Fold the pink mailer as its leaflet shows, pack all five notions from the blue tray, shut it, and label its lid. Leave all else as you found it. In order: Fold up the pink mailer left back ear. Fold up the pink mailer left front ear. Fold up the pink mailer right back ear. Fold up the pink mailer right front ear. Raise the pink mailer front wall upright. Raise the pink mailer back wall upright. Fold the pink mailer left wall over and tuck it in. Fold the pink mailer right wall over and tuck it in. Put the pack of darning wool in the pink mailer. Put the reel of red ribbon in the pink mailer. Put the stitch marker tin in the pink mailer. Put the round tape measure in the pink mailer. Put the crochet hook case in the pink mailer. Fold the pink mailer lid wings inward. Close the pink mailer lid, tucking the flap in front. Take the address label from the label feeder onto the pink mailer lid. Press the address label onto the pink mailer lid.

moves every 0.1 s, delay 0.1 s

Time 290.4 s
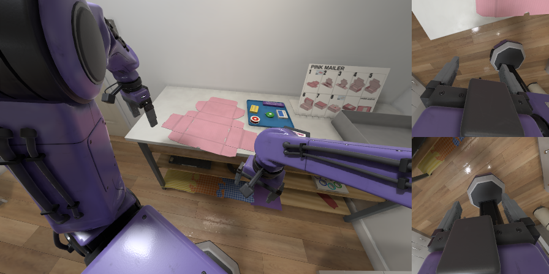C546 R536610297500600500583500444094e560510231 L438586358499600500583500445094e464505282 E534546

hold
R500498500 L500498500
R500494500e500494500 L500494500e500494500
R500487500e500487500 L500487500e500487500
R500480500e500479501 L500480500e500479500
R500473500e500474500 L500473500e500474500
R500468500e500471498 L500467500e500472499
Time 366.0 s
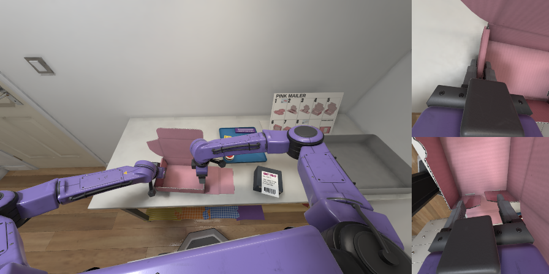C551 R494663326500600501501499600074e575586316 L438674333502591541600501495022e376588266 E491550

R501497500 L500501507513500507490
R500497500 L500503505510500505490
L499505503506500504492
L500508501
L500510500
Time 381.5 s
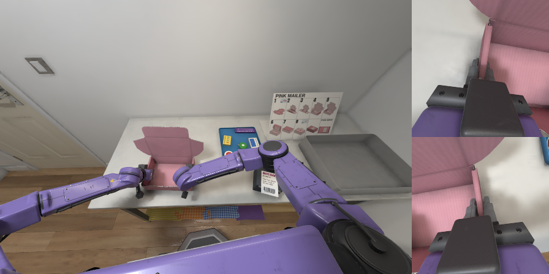C551 R481675335505583555600496497018e556602315 L421678336500586551600502496014e370587257 E491550

R499517501
R499516501499501498505
R499515501499501497506
hold
hold
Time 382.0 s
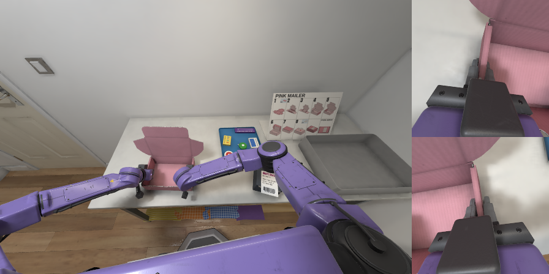C551 R481677335505584554600496497018e555603314 L421678336500586551600502496014e370588257 E491550

hold
R500507502501501497515 L501502501502501501516
R500501502 L501499501
R500495502502501498486 L501497501
R500492503e500499500 L500495501
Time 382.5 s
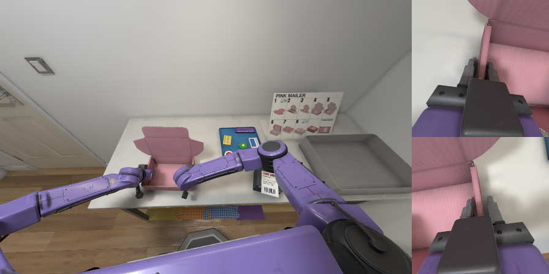C551 R482677335506585553600494497032e556602314 L421677336500586552600503496030e370587256 E491550

R500493502
R500495500501500499489
hold
R501502500
R501504500
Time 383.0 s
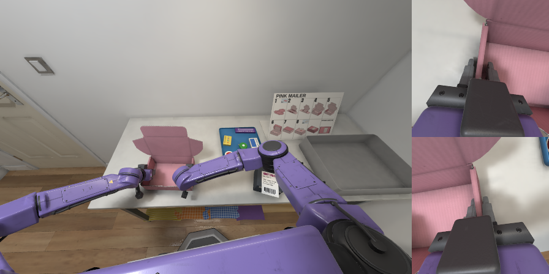C551 R482675335507584554600494497014e556602314 L422676335500585553600503496030e370587255 E491550

R501506501500500499495
R501506500
R501506501500500498508
R501506500
R500507500
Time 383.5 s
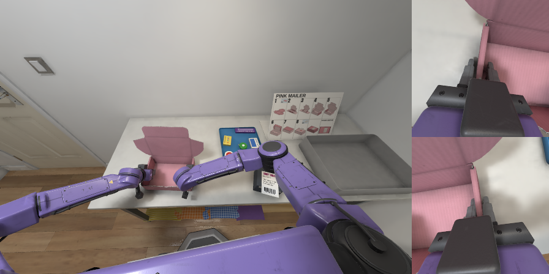C551 R482676335507584554600494497015e556602314 L422676335500585553600503496030e370587255 E491550

R500509500
R500511500500501499508
R500512500
R500513501500500499509
R500512501501500499500
